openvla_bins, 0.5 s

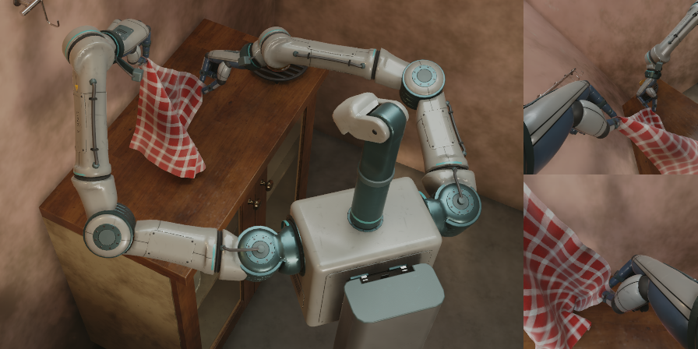R -140 -212 1778, -49 75 43, -69 -64 34, 0, tips 17 42 121, 21 56 121, 5 30 75, -8 26 70, -18 29 63. L -248 -247 1523, 5 31 95, -40 87 -27, 0, tips 15 -41 123, 17 -54 121, 7 -33 71, -8 -29 64, -17 -31 56. Camera 2358, 1 -61 -79

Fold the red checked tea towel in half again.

125 95 110 167 138 120 0 128 128 128 128 128 128 128 128 128 128 128 128 128 128 128 108 142 123 123 118 138 0 128 128 128 128 128 128 128 128 128 128 128 128 128 128 128
